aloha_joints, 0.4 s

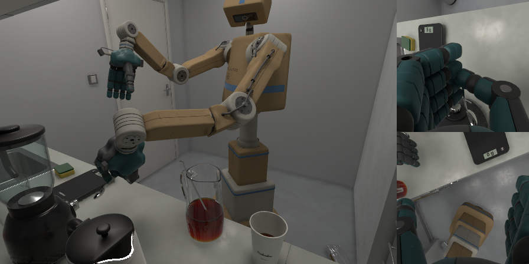R joints 72 -5 68 27 -115 107, 637 84 392, 15 33 -93, 38 -89 -26, 156, tips 0 -96 181, 43 93 184, 14 93 184, -14 93 184, -43 93 184. L joints 39 42 51 -104 89 121, 649 397 164, 26 -59 -76, -60 52 -61, 0, tips 0 0 173, 43 -12 183, 14 -12 183, -14 -12 183, -43 -12 183. Torso joints 667. Camera 515 1083 527, -19 -92 -33, -98 21 -4
[0.677, 0.740, 0.892, -1.820, 1.550, 2.120, 0.00, 0.000, 0.000, 0.173, 0.043, -0.012, 0.183, 0.014, -0.012, 0.183, -0.014, -0.012, 0.183, -0.043, -0.012, 0.183, 1.264, -0.081, 1.182, 0.469, -2.014, 1.867, 1.00, 0.000, -0.096, 0.181, 0.043, 0.093, 0.184, 0.014, 0.093, 0.184, -0.014, 0.093, 0.184, -0.043, 0.093, 0.184, 0.667]

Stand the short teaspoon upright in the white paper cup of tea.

[0.659, 0.868, 0.814, -1.474, 1.587, 2.125, 0.00, 0.000, -0.018, 0.160, 0.043, -0.003, 0.179, 0.014, -0.003, 0.179, -0.014, -0.003, 0.179, -0.043, -0.003, 0.179, 1.263, -0.080, 1.182, 0.470, -2.014, 1.866, 1.00, 0.000, -0.096, 0.181, 0.043, 0.093, 0.184, 0.014, 0.093, 0.184, -0.014, 0.093, 0.184, -0.043, 0.093, 0.184, 0.667]
